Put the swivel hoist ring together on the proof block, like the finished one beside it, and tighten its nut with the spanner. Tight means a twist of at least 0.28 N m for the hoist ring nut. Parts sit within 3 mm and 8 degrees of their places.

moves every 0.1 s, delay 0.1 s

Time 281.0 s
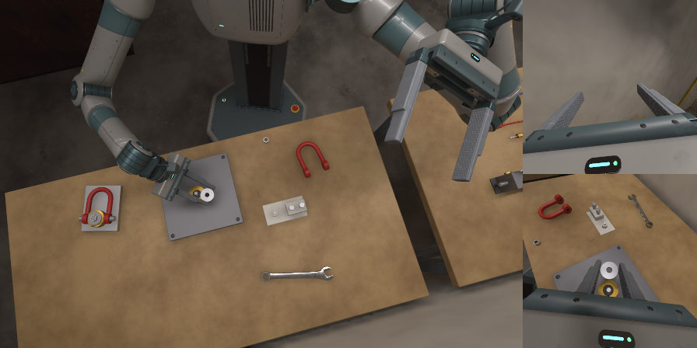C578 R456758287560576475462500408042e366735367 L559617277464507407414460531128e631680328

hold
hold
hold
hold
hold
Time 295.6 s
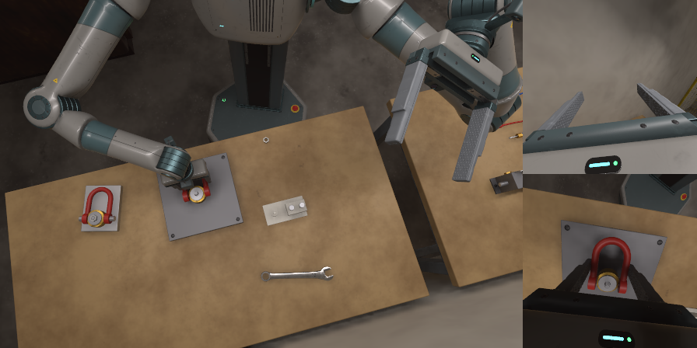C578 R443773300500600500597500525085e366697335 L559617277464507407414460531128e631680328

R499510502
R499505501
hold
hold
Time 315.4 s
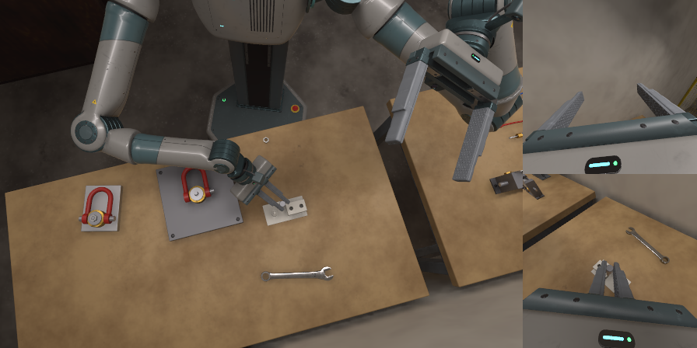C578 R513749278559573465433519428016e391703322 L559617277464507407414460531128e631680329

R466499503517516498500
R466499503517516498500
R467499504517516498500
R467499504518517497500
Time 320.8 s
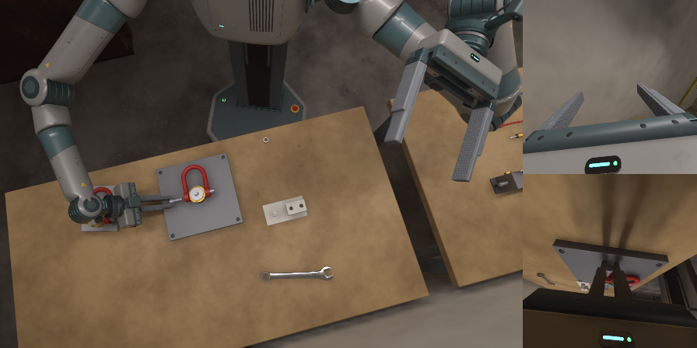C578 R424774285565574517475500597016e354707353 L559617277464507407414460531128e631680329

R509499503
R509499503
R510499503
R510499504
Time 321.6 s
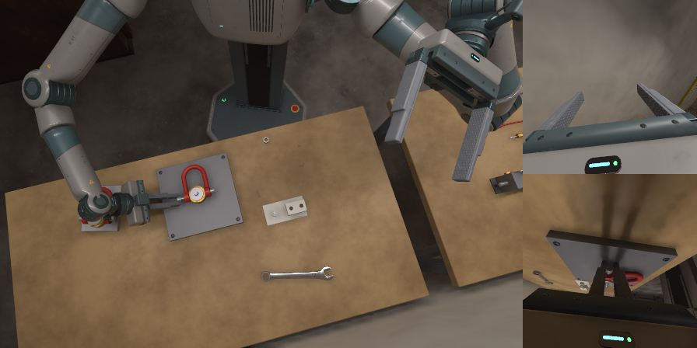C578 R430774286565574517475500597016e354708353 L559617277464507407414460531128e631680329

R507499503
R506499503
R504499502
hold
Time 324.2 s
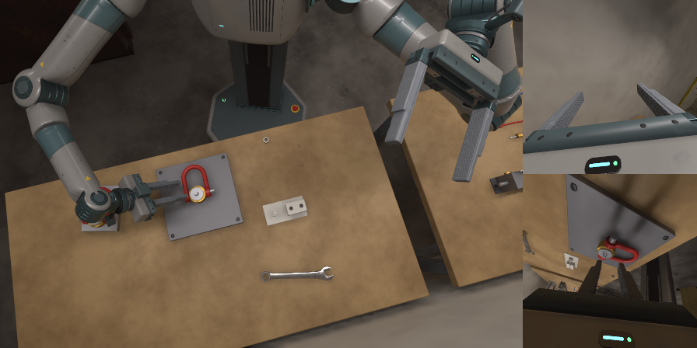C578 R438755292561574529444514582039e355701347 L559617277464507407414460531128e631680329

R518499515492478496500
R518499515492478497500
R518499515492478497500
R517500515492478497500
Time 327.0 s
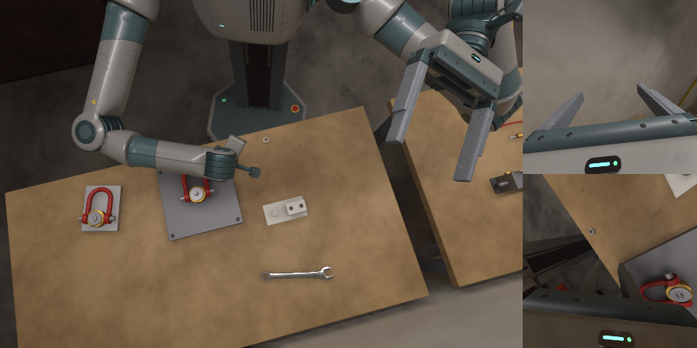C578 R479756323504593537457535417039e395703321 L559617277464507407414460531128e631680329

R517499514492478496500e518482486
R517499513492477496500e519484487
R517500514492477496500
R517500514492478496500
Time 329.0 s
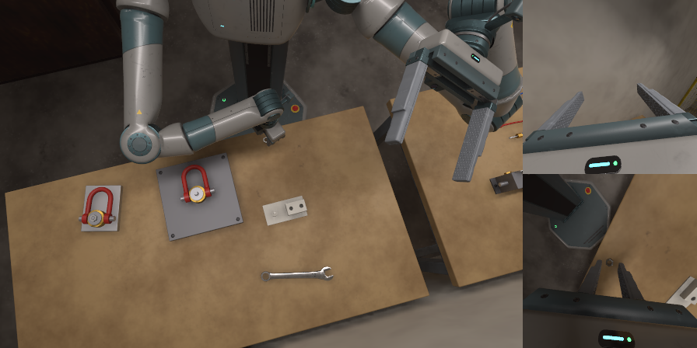C578 R503774340500600500555500417039e422705315 L559617277464507407414460531128e631680328

hold
hold
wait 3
R498507502
R498515502
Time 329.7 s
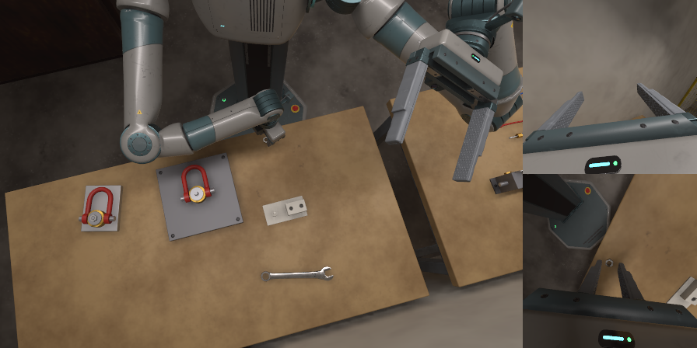C578 R503774340500600500555500417039e422706315 L559617277464507407414460531128e631680329

R498519502
R498517501
R499511501
hold
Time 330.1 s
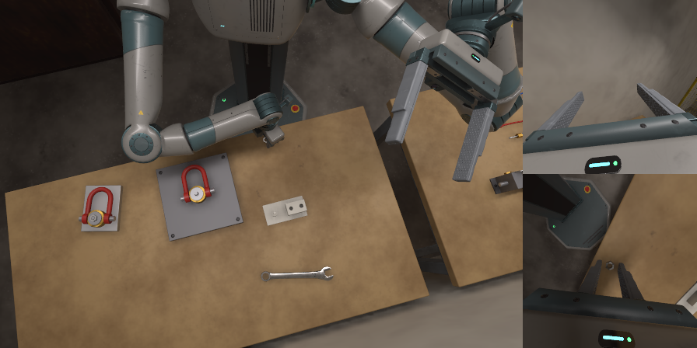C578 R502780340500600500555500416039e421709317 L559617277464507407414460531128e631680328

hold
R499500501500500500461
hold
hold
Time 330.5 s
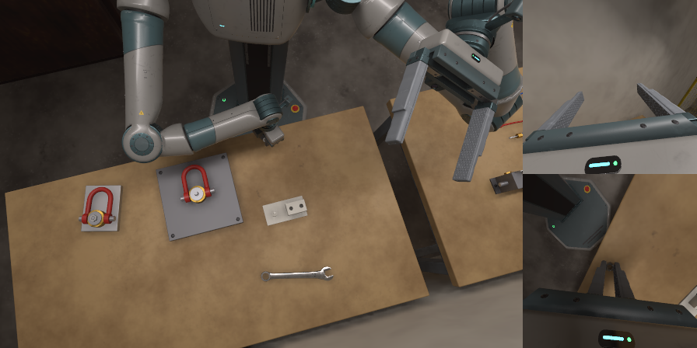C578 R503781340500600501555500416018e421709317 L559617277464507407414460531128e631680329

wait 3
R499490501
R499479501
R499461501
R498449499500498500500
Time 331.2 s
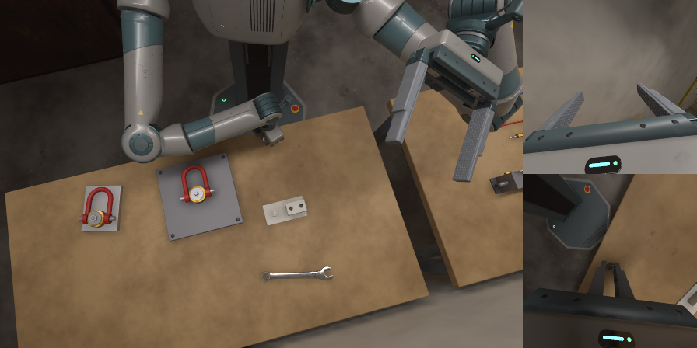C578 R502777340500600500555500417018e421706315 L559617277464507407414460531128e631680329

R490445493500493500500
R482451485500486500500
R473466478500481500500
R469481474500478500500
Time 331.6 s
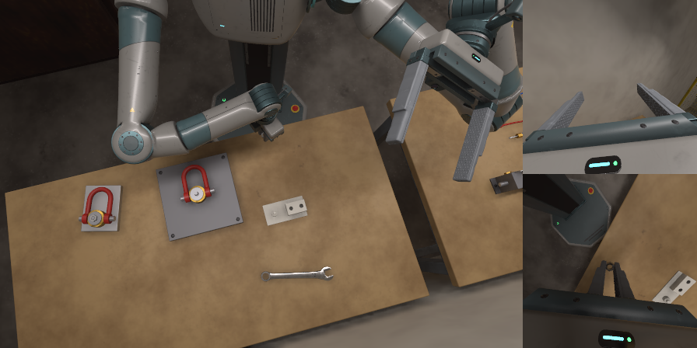C578 R499760336500600500563500422018e416694312 L559617277464507407414460531128e631680328

R467492472500477500500
R468496471500476500500
R468498471500476500500
R467499471500476500500
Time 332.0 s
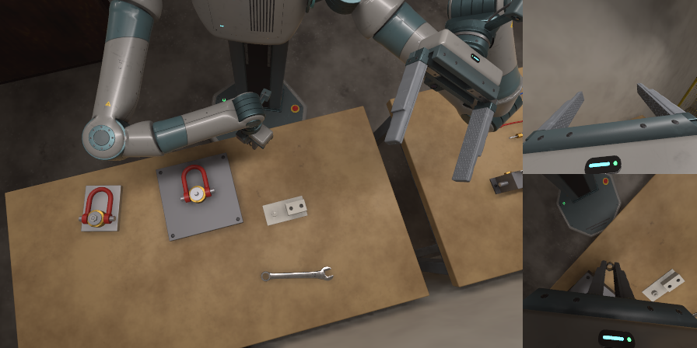C578 R488757327500600500582500442018e403687313 L559617277464507407414460531128e631680329

R467500472499476500500
R467499471499476500500
R467499471499476501500
R467499471500476501500
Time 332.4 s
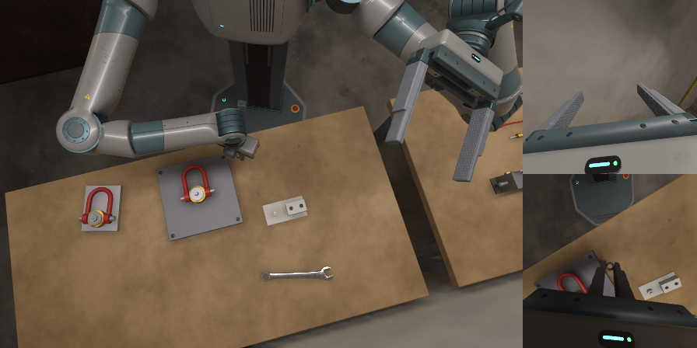C578 R476757315500600500596500471018e392683316 L559617277464507407414460531128e631680329

R467499472500476500500
R467499471500476500500
R467499471499476500500
R468500472499477500500
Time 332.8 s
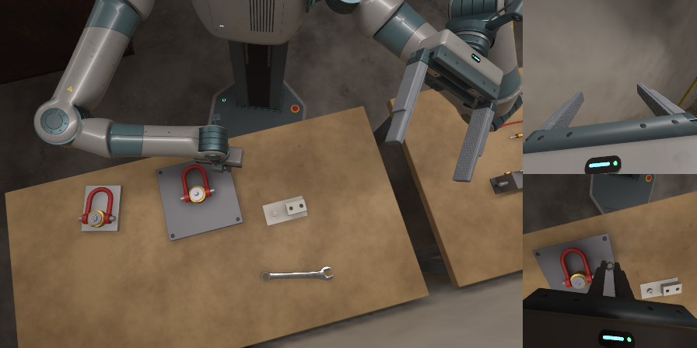C578 R467757306500600501600500495018e382679319 L559617277464507407414460531128e631680329

R469501474499478500500
R472503476500480500500
R478506482500484500500
R485509488500489500500
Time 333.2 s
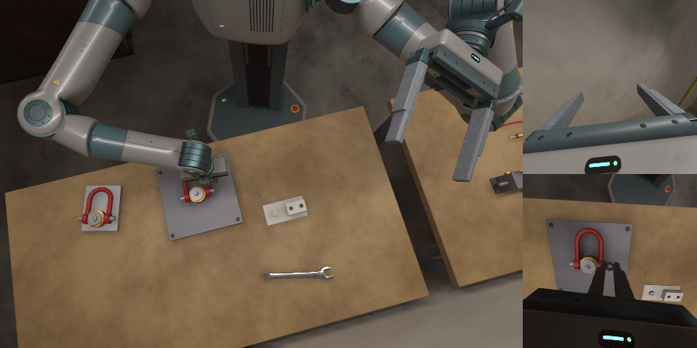C578 R457757297500600501598500520018e376677322 L559617277464507407414460531128e631680329

R491508494
hold
R498500500499499500500
R499499501
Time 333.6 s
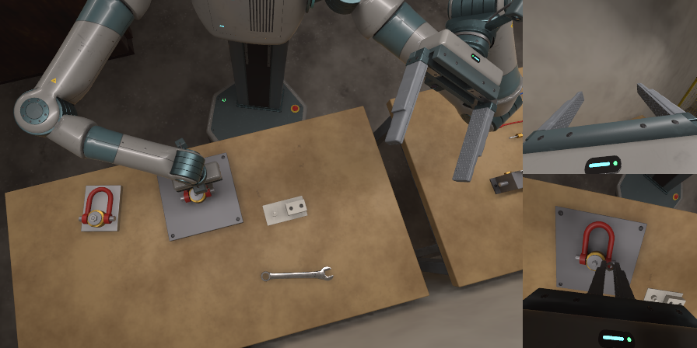C578 R454760294500600501596500527018e375678323 L559617277464507407414460531128e631680329

hold
hold
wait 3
R493500498
R486501495
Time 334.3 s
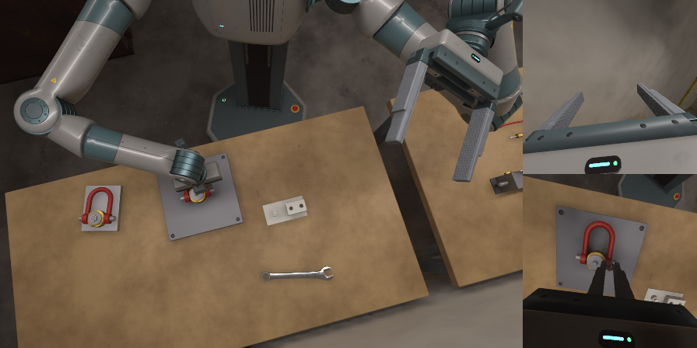C578 R454760294500600500596500528018e375678323 L559617277464507407414460531128e631680329

R478503491
R476504490
R480504492
R487504495
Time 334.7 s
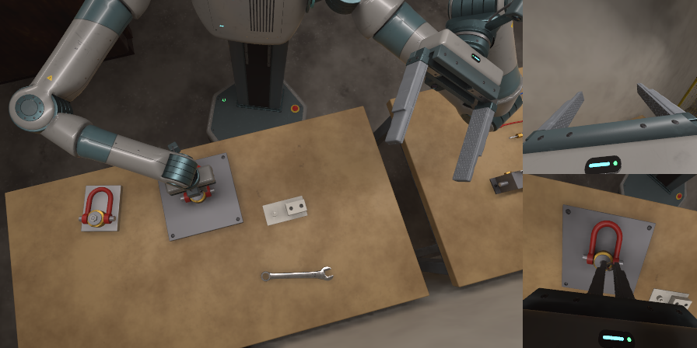C578 R447761291500600500596500528018e371678326 L559617277464507407414460531128e631680329

R494504498
R497504500
R499504501
R499504501
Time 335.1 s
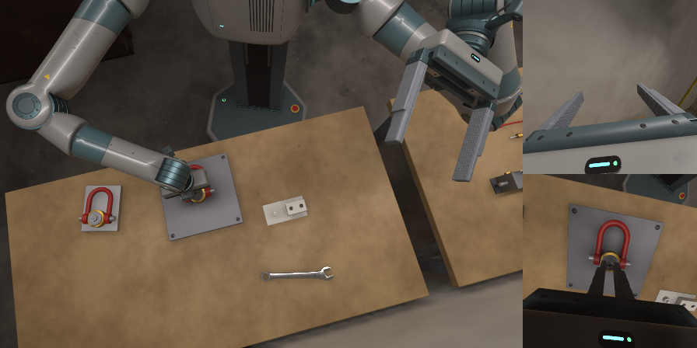C578 R446763290500600500596500528018e370679327 L559617277464507407414460531128e631680329

R499504501
R499504501
hold
hold
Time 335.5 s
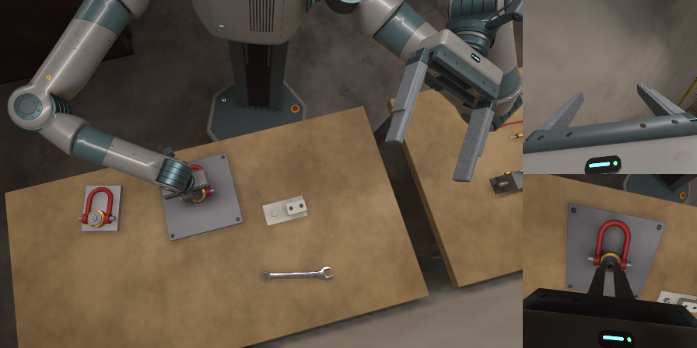C578 R445764290500600500596500528018e370680327 L559617277464507407414460531128e631680329

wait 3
R499501501
hold
hold
R499501501500522500500
R499501501500543500500
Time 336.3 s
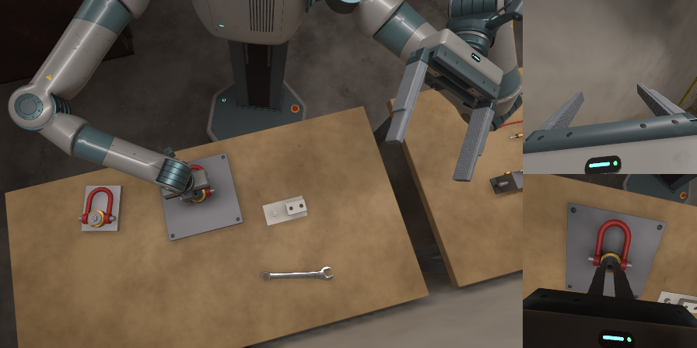C578 R445764290500600500597500523018e370680327 L559617277464507407414460531128e631680329

R499501501500560500500e501508501
R500501501500565500500
R500501501500566500500
R500501501500567500500
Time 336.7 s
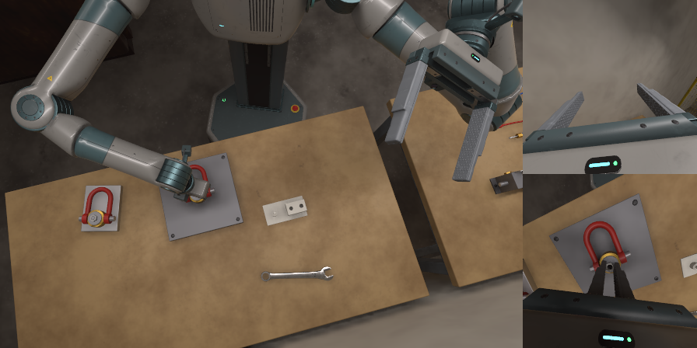C578 R445765290500600500584500445018e370683327 L559617277464507407414460531128e631680329

R500501501500567500500
R500501501500567500500
R500501501500567500500
R500501501500567500500
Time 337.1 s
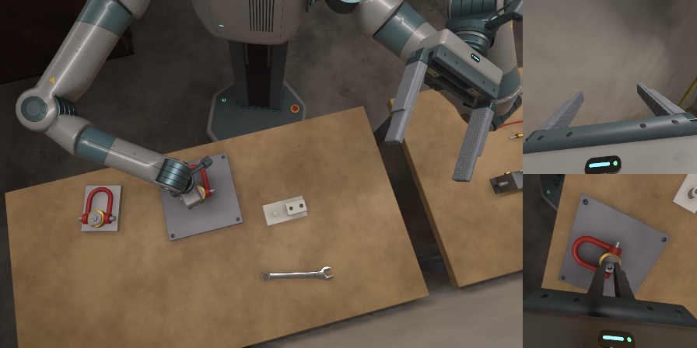C578 R445765290500600500531500405018e370687328 L559617277464507407414460531128e631680329

R500501501499567500500e500511503
R500501501499567500500
R500501501499567500500
R500501501500567500500
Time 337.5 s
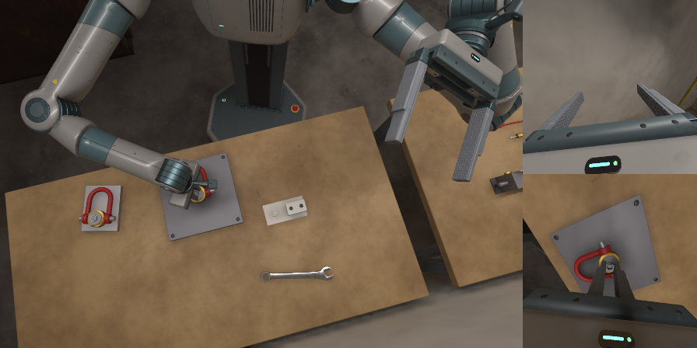C578 R445765290500600500455500411018e370691329 L559617277464507407414460531128e631680329

R500501501500567500500
R500501501499567500500
R500501501499567500500
R500501501500567500500e503513503
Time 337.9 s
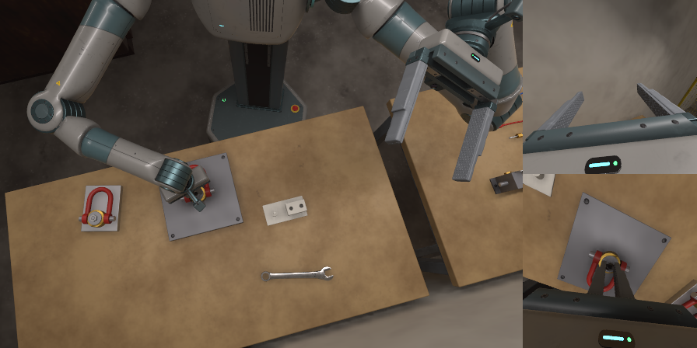C578 R445765290500600500405500467018e371695331 L559617277464507407414460531128e631680329

R499501501500567500500
R499501501500567500500
R499501501500567500500
R499501501500567500500
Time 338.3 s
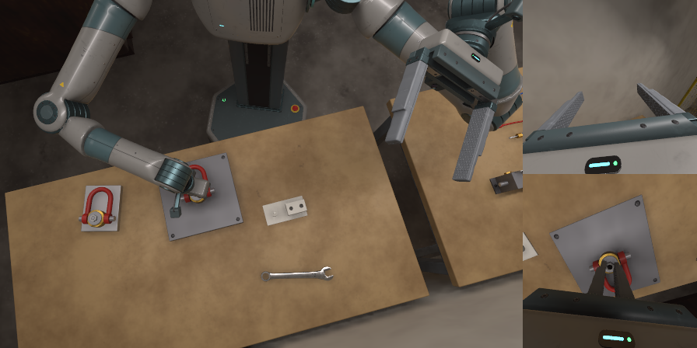C578 R445765290500600500410500543018e371700332 L559617277464507407414460531128e631680329

R499501501500567500500
R499501501500567501500
R499501501500567501500
R499501501500564500500e506515503
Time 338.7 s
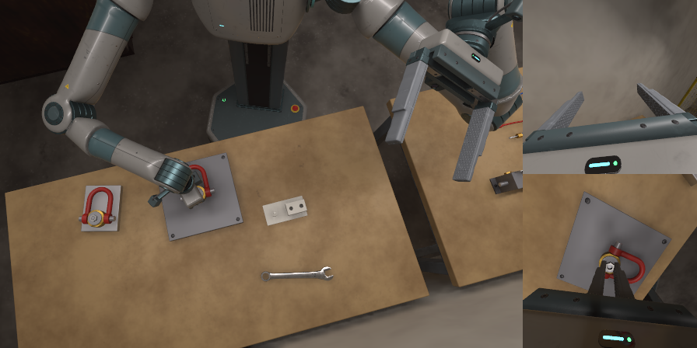C578 R445765290500600500466500594018e373706334 L559617277464507407414460531128e631680329

R499501501500546500500
R499501501500525500500
hold
hold
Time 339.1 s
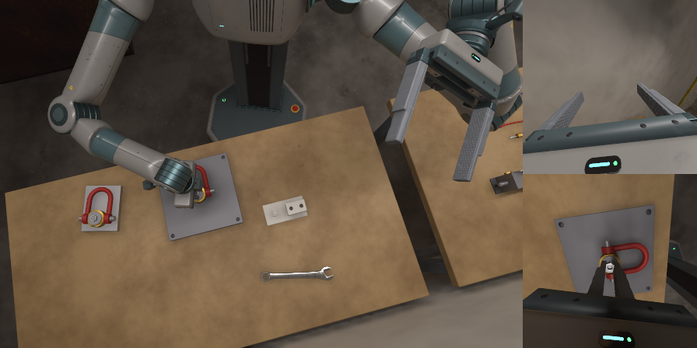C578 R445765290500600500505500600018e374708334 L559617277464507407414460531128e631680329

hold
hold
R499501501500500500512
hold
hold
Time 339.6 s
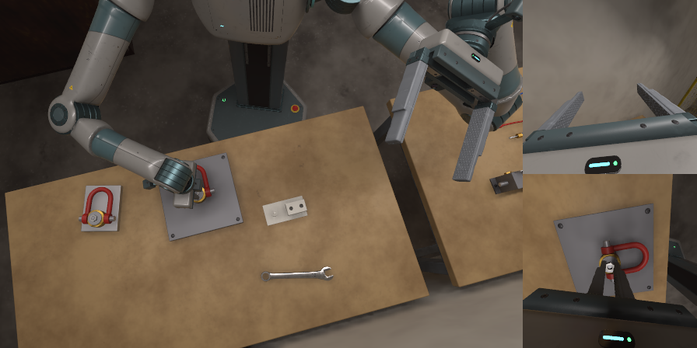C578 R445765290500600500505500600030e374708334 L559617277464507407414460531128e631680329

hold
R499499501500488500500
R499499501500467500500
R499499501500448500500
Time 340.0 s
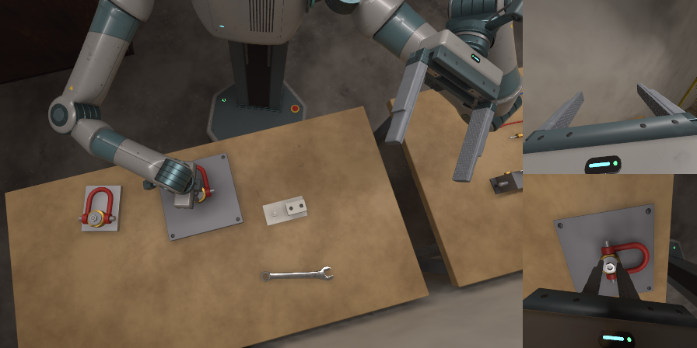C578 R445765290500600500498500600030e373707334 L559617277464507407414460531128e631680329

R499499501500437500500
R499498501500433500500
R500499501500431499500
R500498501500431499500
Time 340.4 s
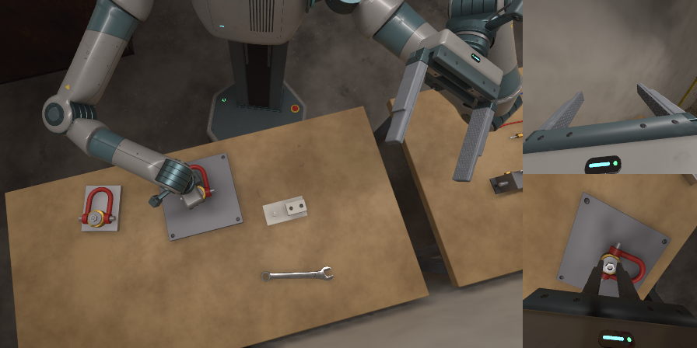C578 R445765290499600500426499567030e372702332 L559617277464507407414460531128e631680329

R500499501500431499500
R499498501500431500500e497482495
R499499502500431500500
R499499501500431500500
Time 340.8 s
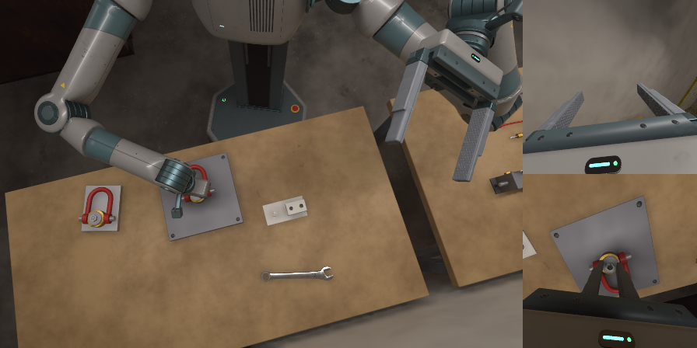C578 R445765290499600500400499502030e371697331 L559617277464507407414460531128e631680329

R499499502500431499500
R499499501500432499500
R499499501500432499500
R499499501500431500500
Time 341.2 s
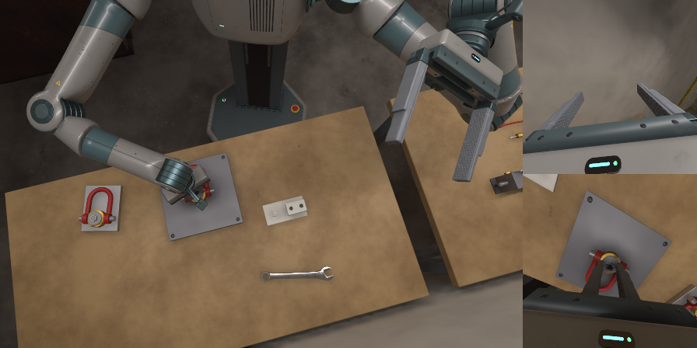C578 R445765290500600500429500430030e370692330 L559617277464507407414460531128e631680329

R499499501500431500500
R499499501500431500500
R500499501500431499500e500486496
R499499501500431500500
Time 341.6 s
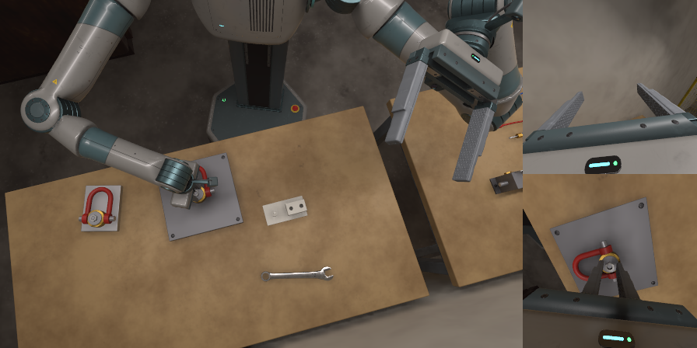C578 R445765290500600500502500400030e370688329 L559617277464507407414460531128e631680329

R499498501500432500500
R499499502500432500500
R500499501500431500500
R499499501500431500500
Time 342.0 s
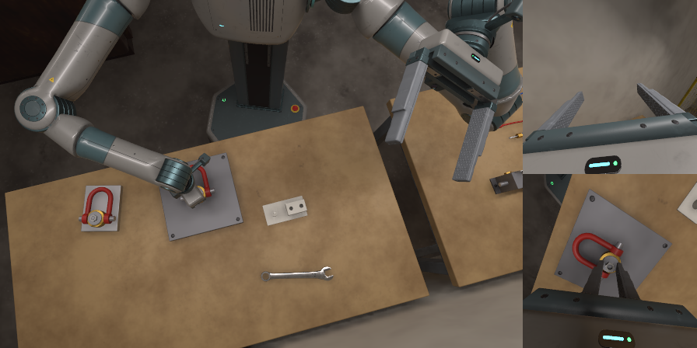C578 R445765290500600500573500432030e370684328 L559617277464507407414460531128e631680329

R499499501500431500500
R499499501500431500500
R499499502501431500500
R499499501500444500500
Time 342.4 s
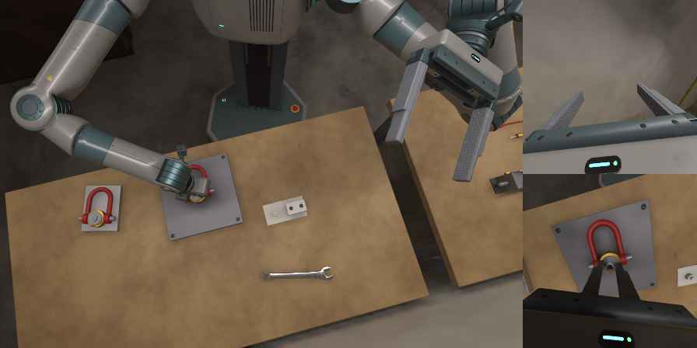C578 R445765290500600500600500506030e370681327 L559617277464507407414460531128e631680329

R500499501500465500500
hold
hold
hold
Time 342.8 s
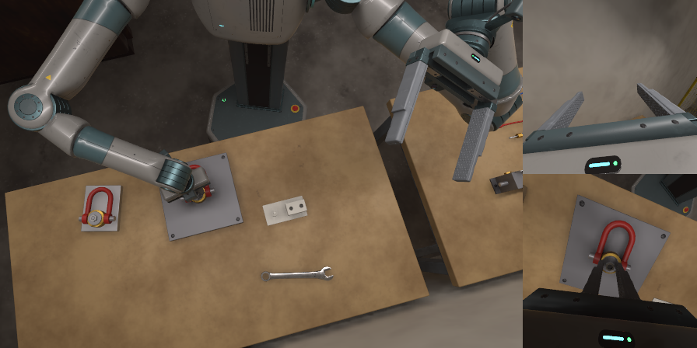C578 R446765290500600500589500545030e371680326 L559617277464507407414460531128e631680329

R499499501
R499499501500500500470
hold
hold
hold
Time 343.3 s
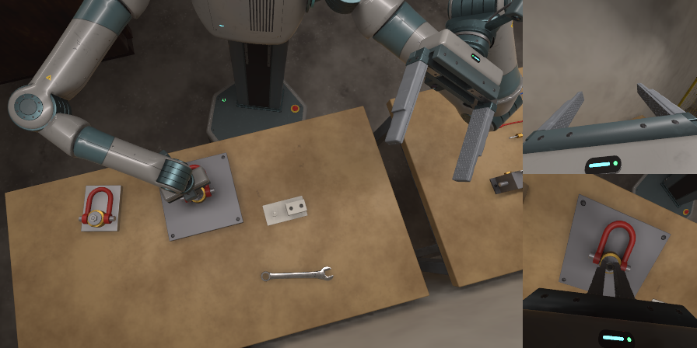C578 R445765290500600500589500545018e371680326 L559617277464507407414460531128e631680329

R499499501500512500500e501499499
R499499501500534500500
R499499501500554500500
R499499501500565500500
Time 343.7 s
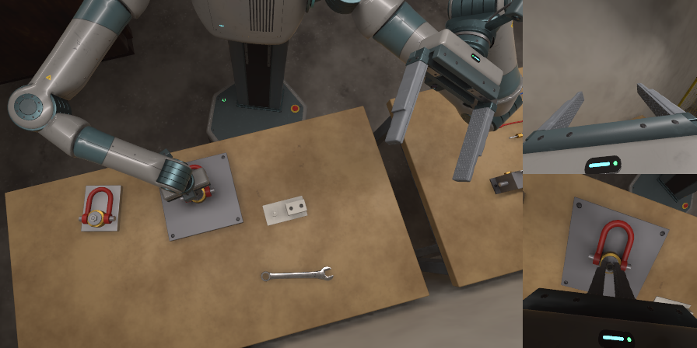C578 R445765290500600500597500525018e371680327 L559617277464507407414460531128e631680329

R499499501500569500500
R499499501500570500500
R499499501500570500500
R499499501500570500500e500509502
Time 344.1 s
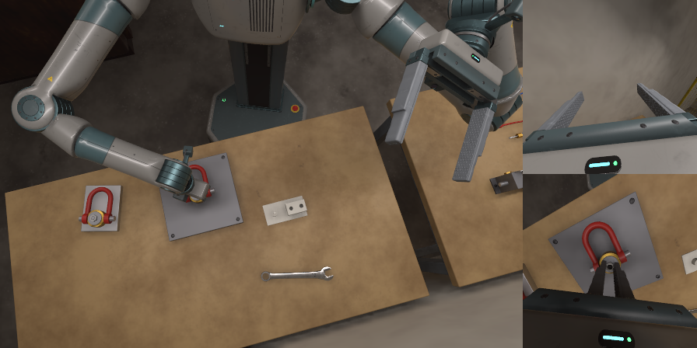C578 R445765290500600500585500448018e370684328 L559617277464507407414460531128e631680329

R499499501500570500500
R499499501500571500500
R499499501500571500500
R499499501500570500500
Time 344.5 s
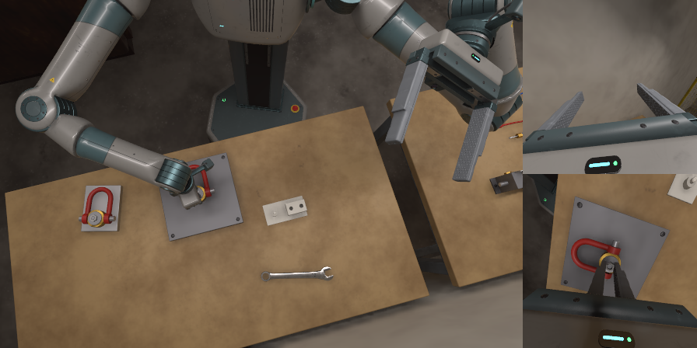C578 R445765290500600500509500400018e370688329 L559617277464507407414460531128e631680329

R499499501500570500500
R499499501500570500500
R499499501500570500500
R499499501500570500500
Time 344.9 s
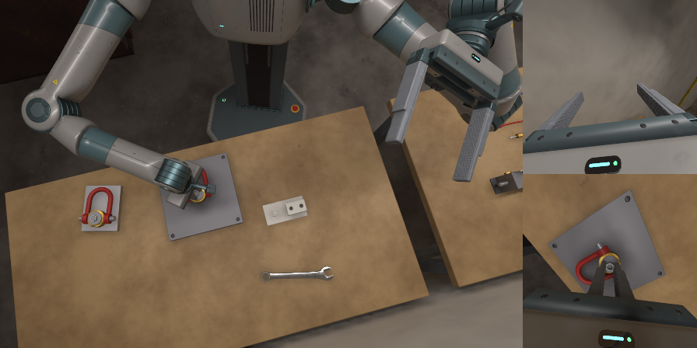C578 R445765290500600500442500419018e370693330 L559617277464507407414460531128e631680329

R499499501500571500500e503511502
R499499501500571501500
R499499501500570501500
R499499501500570500500
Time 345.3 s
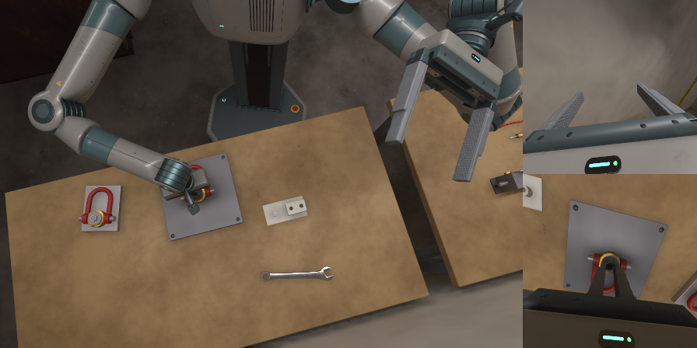C578 R445765290500600500401500488018e371697331 L559617277464507407414460531128e631680329

R499499501500570500500
R499499501500570500500
R499499501500570500500
R499499501500571500500
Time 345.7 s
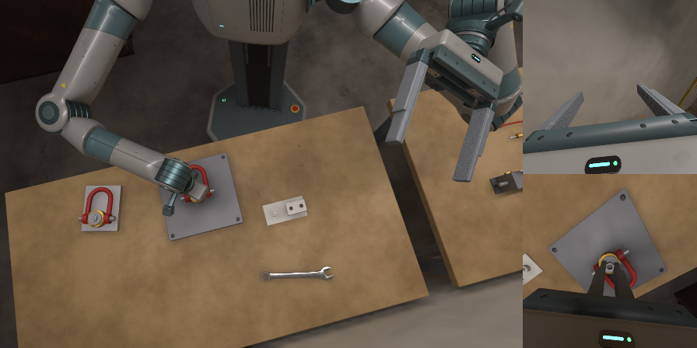C578 R445765290500600500423500564018e372702333 L559617277464507407414460531128e631680329

R499499501500571500500
R499499501500570500500e507515503
R499499501500558500500
R499499501500536500500
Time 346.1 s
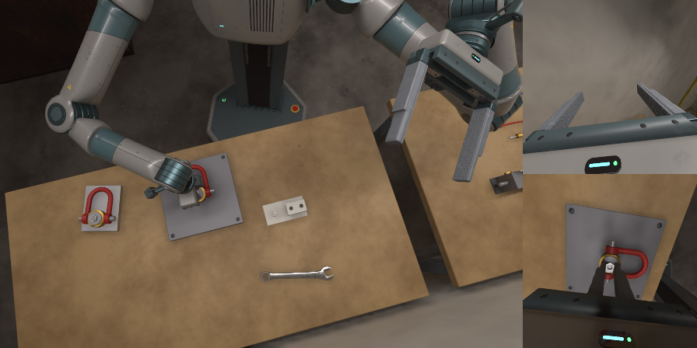C578 R445765290500600500494500600018e373708335 L559617277464507407414460531128e631680329

hold
hold
hold
hold
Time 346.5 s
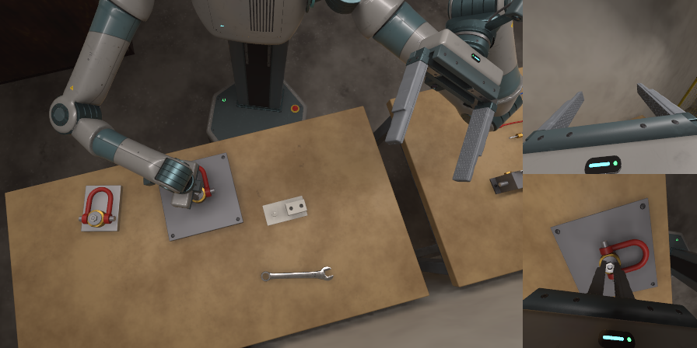C578 R445765290500600500516500599018e374709335 L559617277464507407414460531128e631680329

R499499501500500500512
hold
hold
hold
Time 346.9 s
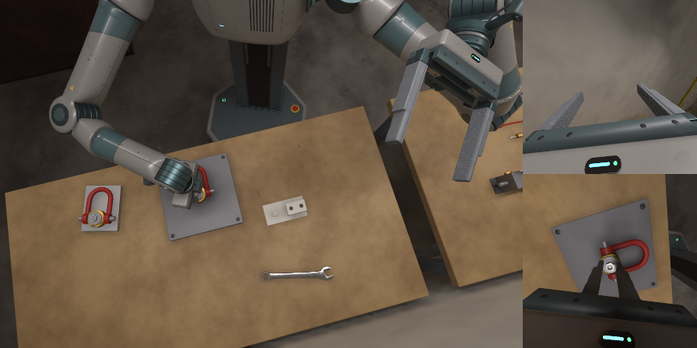C578 R445765290500600500516500599030e374709335 L559617277464507407414460531128e631680329

R499499501500496500500
R499499501500478500500
R499499501500457500500
R499500501500441500500
R499500502500434500500
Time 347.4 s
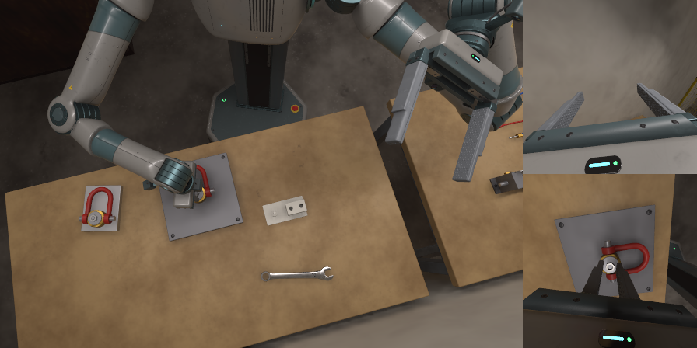C578 R445765290500600500486500599030e373706334 L559617277464507407414460531128e631680329

R499499501500432500500
R500499502500431500500
R500499501500431500500
R500499501500431500500
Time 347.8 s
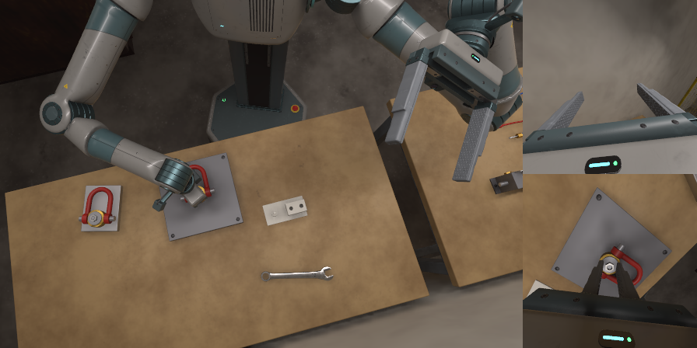C578 R445765290499600500420500560030e372701332 L559617277464507407414460531128e631680329

R499499501500431499500e497483495
R499499501500431499500
R499499501500431499500
R499499501500431500500
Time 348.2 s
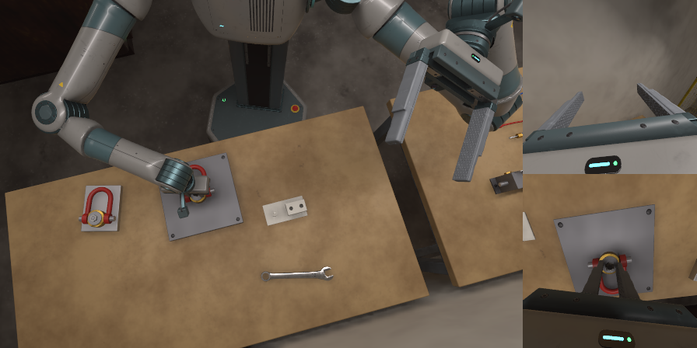C578 R445765290500600500401500483030e371695331 L559617277464507407414460531128e631680329

R499499501500432500500
R499499501500432500500
R499499501500432500500
R499499502500431500500
